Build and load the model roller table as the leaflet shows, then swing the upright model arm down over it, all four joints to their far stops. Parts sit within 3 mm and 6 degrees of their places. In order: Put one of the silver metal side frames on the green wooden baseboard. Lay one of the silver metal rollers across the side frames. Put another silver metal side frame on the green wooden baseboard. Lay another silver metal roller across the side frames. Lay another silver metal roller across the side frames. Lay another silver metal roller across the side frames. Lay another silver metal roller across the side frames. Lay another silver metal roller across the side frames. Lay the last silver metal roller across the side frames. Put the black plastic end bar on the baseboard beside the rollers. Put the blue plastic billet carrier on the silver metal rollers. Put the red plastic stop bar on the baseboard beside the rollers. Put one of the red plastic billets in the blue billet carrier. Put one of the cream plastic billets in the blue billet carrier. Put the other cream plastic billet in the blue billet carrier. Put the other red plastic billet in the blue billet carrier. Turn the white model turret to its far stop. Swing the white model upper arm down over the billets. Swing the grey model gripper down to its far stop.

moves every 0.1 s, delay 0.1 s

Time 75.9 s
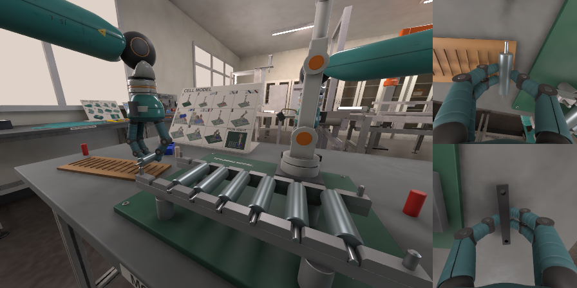C515 R565537358501600506522494597010t500486644i512513646m488513646e604477291 L458530338502600499596498473016t500517644i512484646m488484646e400458292 E498515

R501490499500470500500 L515457481497507493500e495480493
R501490499500469500500 L521468474497507494500
R500490500500469499500e501492499 L529486466497508494500
R499489501500469500500 L533501461497508493500
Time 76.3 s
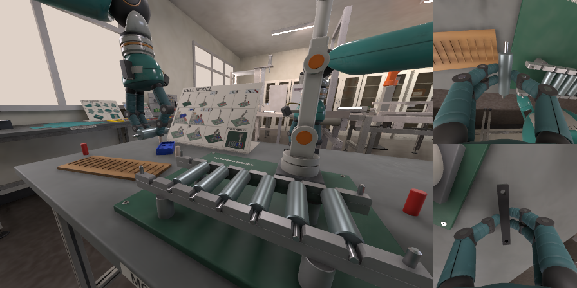C515 R565533358499600506479494598010t500486644i512513646m488513646e605475291 L465513330511599495592488463016t500517644i512484646m488484646e398451289 E498515

R500490501500470500500 L530518464497508493500
R500491500500470500500 L525527471497507494500
R500489501500469500500 L517523480498505496500
R500489501500469499500 L510514487499503497500
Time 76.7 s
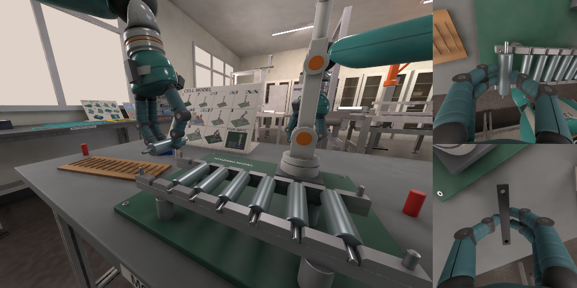C515 R565529358496600505438494578010t500486644i512513646m488513646e605473291 L478519315519598490586478454016t500517644i512484646m488484646e399454290 E498515

R500489500500469499500 L505507493
R499490500500469500500
R500490500500469500500
R500490500500469500500e497493503
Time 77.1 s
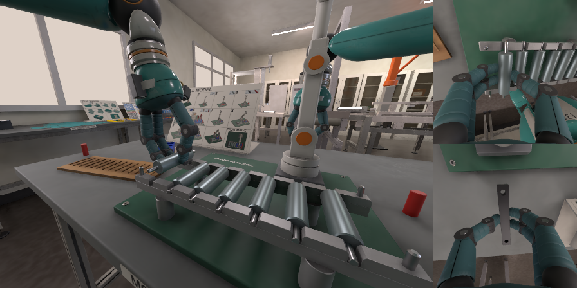C515 R565524358495600503407494537010t500486644i512513646m488513646e604471291 L481523311521597489584476451016t500517644i512484646m488484646e399457291 E498515

R500490500500470500500e497492503
R501490500500471500500
R501491500500475500500t500520490
R500493500500481500500
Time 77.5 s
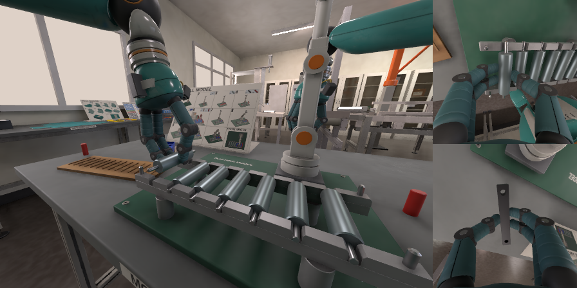C515 R565520358494600500400494498010t500486644i512513646m488513646e603469292 L481522311521597489584476452016t500517644i512484646m488484646e399457291 E498515

R499497499500489499500
R500499500
hold
hold
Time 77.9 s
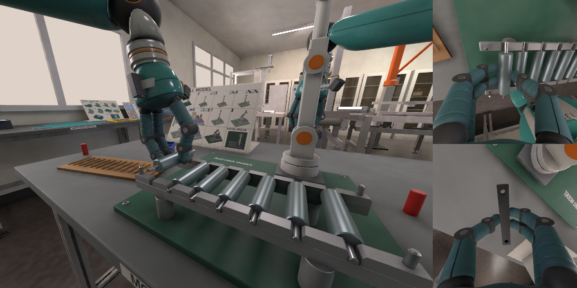C515 R565518358495600499402495480010t500486644i512513646m488513646e602468292 L481522311521597489584476452016t500517644i512484646m488484646e399457291 E498515

hold
L500501500
L500503500
L500505499500499500500
L500506499
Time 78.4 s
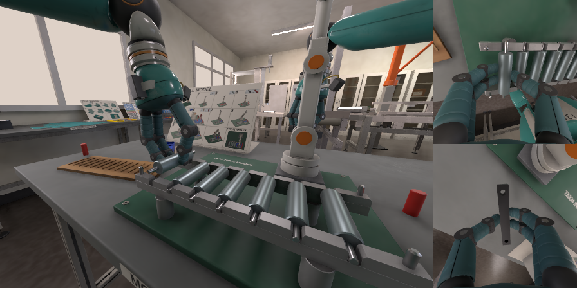C515 R565518358495600499402495480010t500486644i512513646m488513646e602468292 L481523311521597489584476452016t500517644i512484646m488484646e399457291 E498515

L500506499
L500506500
L500505500
L499505500
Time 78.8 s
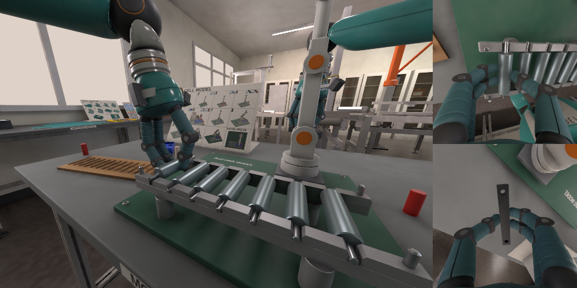C515 R565518358495600499402495480010t500486644i512513646m488513646e602468292 L481526311521597489585476452016t500517644i512484646m488484646e399458291 E498515

L499505499
L500504500
hold
hold
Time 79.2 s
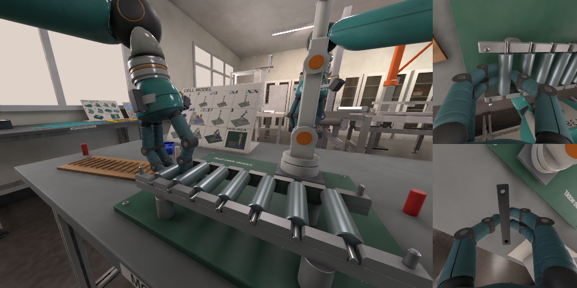C515 R565518358495600499402495480010t500486644i512513646m488513646e602468292 L481528311521597489585476452016t500517644i512484646m488484646e399459291 E498515

L500500500t500483493i500514494m500515494
hold
R502499496 Lt500491497i500507498m500508498
R505498488t500519491i500482492 L499501500t500499500i500500501m500500501
R510495477 Lt500501500i500498500m500498500
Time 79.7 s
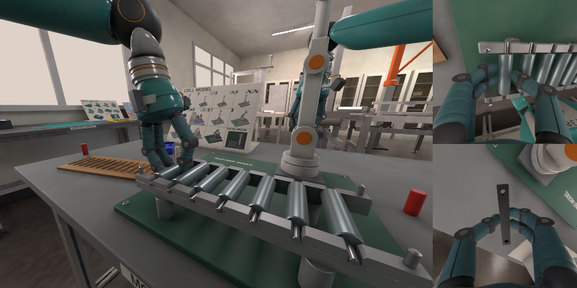C515 R566518357495600500402495480010t500486644i512513646m488513646e603468292 L481528311522597489584476452017t500517645i512483646m488484646e399460291 E498515

R516491466 L498501501t500502500i500497500m500497500
R520488456 L498497501t500503499i500496499m500496499
R523487448499500501500e539484458 L499490500
R519487441e537481453 L497487501t500501499i500498500
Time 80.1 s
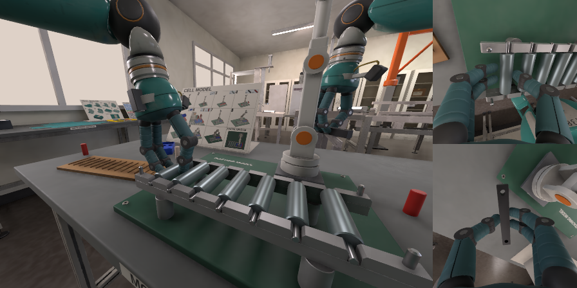C515 R573514341495600500402495480010t500486644i512513646m488513646e615466282 L480527311521597489585476452024t500521645i512480646m488480646e398459291 E498515

R511488437e531479454 L492488502t500501500i500498500m500498500
R493490440e520482463 L482490507t500502501i500498501m500498501
R472493446e508486481 L469491513t500502501m500498501
R456497455e497496503 L457490512t500502501
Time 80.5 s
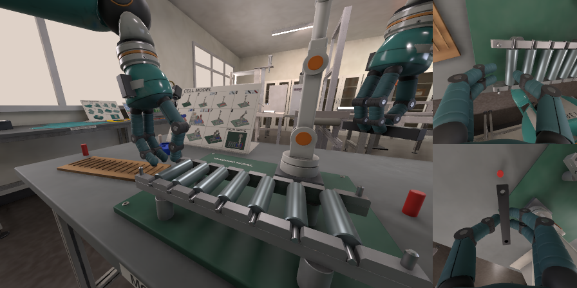C515 R574509315495600500402495480010t500486644i512513646m488513646e628457263 L475522313522597489584476452027t500523645i512478646m488478646e395457289 E498515

R447498466 L448484505500500502500
R442499474 L445481493501500503500i500499500e466485466
R441498478 L446478481502500503500t500501500e466483458
R440499478 L447476474502500504500e467484453
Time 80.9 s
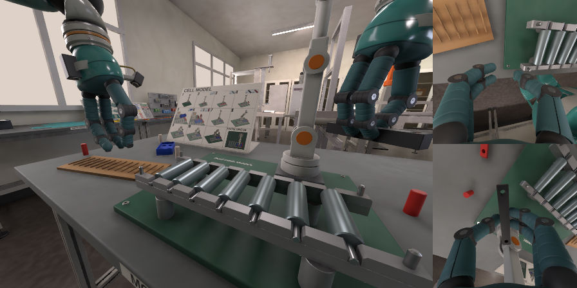C515 R551508301495600500402495480010t500486644i512513646m488513646e624458270 L452515313519598490585478452030t500524645i512477646m488477647e383453277 E498515

R439499478 L448475472502500504500
R439499477 L448476473502500504500
R440500477 L448477473501500504500
R440501478 L448478472501500504500
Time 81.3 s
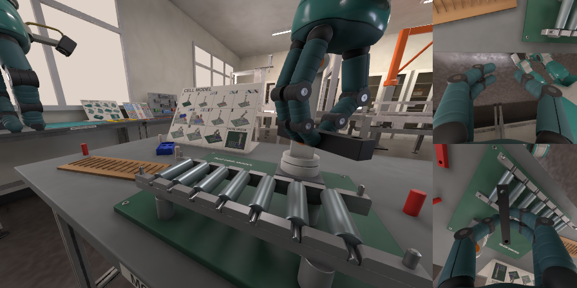C515 R524508292495600499402495480010t500486644i512513646m488513646e605461290 L429504301514599494586485452031t500525645i512476646m488477647e369447255 E498515

R439501482 L449479469501500504500
R438500487e434496522 L452483465502500505500
R438500493e434494514 L455488462502500507500
R438500498e437496508 L464492464502500507500
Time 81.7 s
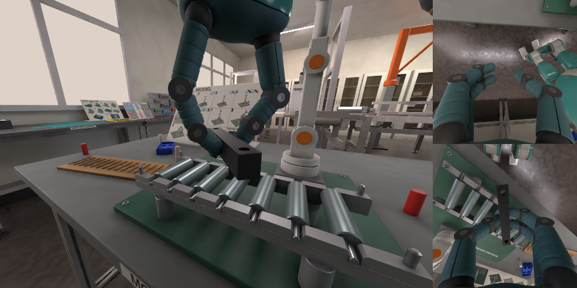C515 R498508285495600499402495480010t500486644i512513646m488513646e576461303 L408496288507600497587492451031t500525645i512476646m488477647e363445230 E498515

R437501503e440499503 L475495469502500505500
R439502507e443499498 L486498479501500504500
R444502510 L494499491e500504489
R455502510
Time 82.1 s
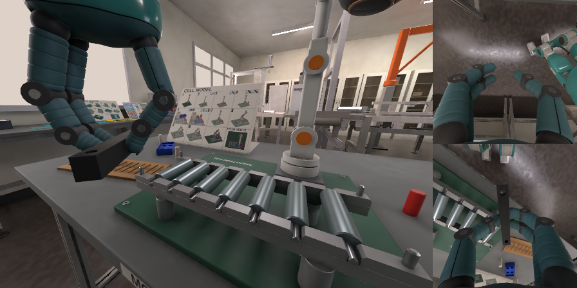C515 R471509286495600499402495480010t500486644i512513646m488513646e549460305 L398494276500600500587500451031t500525645i512476646m488477647e363445211 E498515

R470502508 L500501501500500500500
R484500506
hold
hold
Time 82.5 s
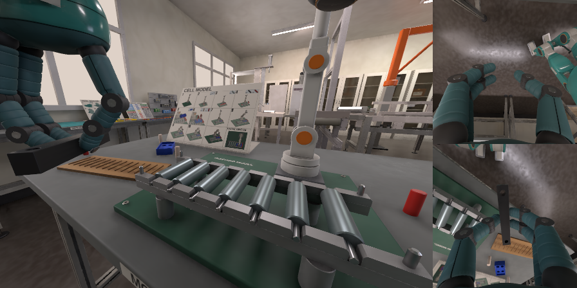C515 R460510289495600499402495480010t500486644i512513646m488513646e536460303 L398494276500600500587500451031t500525645i512476646m488477647e363446210 E498515

hold
hold
hold
B500503495
B500507486
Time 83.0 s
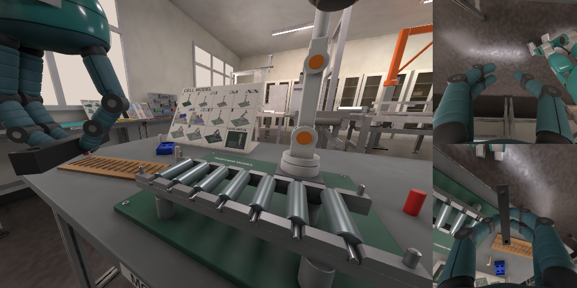C515 R460509289494600499402494480010t500486644i512513646m488513646e536460303 L398494276500600500587500451031t500525645i512476646m488477647e363446210 E498515

B501513475
R498500500 B502519464
B503524455
B503527448
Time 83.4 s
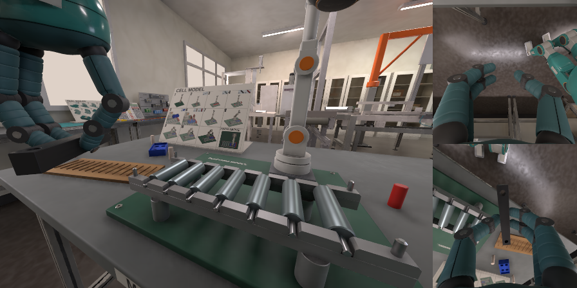C515 R460509289494600499402494480010t500486644i512513646m488513646e536460302 L398494276500600500587500451031t500525645i512476646m488477647e362446213 E498515

L500500500 B503530441
B504533436
B504535433
B504536430
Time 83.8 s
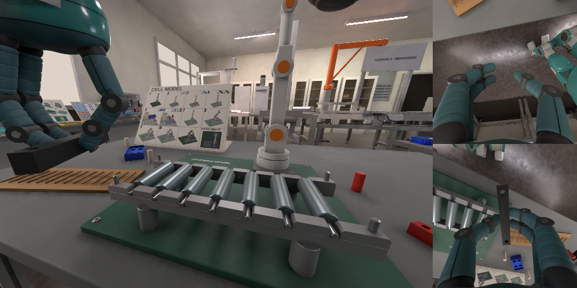C515 R460509289494600499402494480010t500486644i512513646m488513646e536460303 L398494276500600500587500451031t500525645i512476646m488477647e363446211 E498515

B505536430
B505536431
B504534434
R500500501500500499500 B504532439
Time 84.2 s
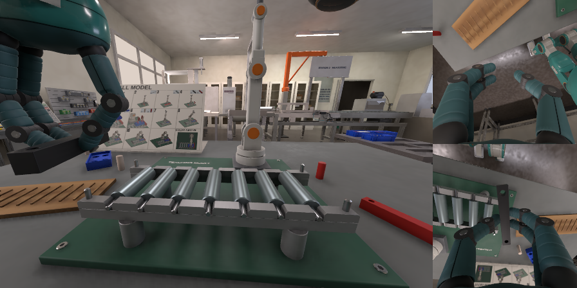C515 R460509289494600499402494480010t500486644i512513646m488513646e536460303 L398494276500600500587500451031t500525645i512476646m488477647e363446211 E498515

B503529445
B502525452
Rt500518492i500482491m500483492 B502520460
B502515469
